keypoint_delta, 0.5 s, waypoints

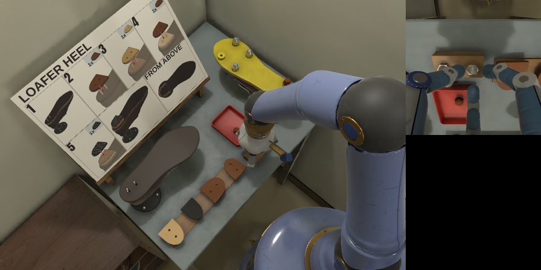R 86 951 360, 0 100 0, -96 0 -29, 27, tips 0 -21 146, 18 11 147, -19 11 147. Base. Camera 1008, -5 92 40, 100 5 0

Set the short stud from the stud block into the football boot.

R503520501505499501496499499i500500500m500500500 B500500500
